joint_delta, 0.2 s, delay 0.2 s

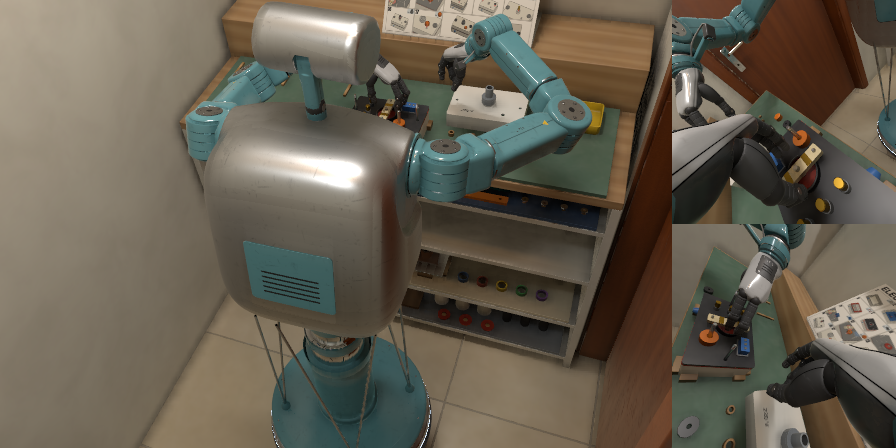R joints 85 44 -66 94 81 -67 -1, 578 -165 967, 0 0 -100, 67 74 0, 22, tips 23 42 124, 21 97 125, 4 61 125. L joints 79 15 -60 71 92 -81 -51, 535 8 917, -1 -1 -100, 18 98 -1, 53, tips 15 -13 125, 21 -81 126, 4 -80 126. Torso joints 249. Base. Camera -765 -413 1984, 60 29 -74, 32 -94 -10

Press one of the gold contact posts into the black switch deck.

R500500500500500500500499t500500499i500500500m501500500 L477561522609463559636499t500500500i500500500m500500500
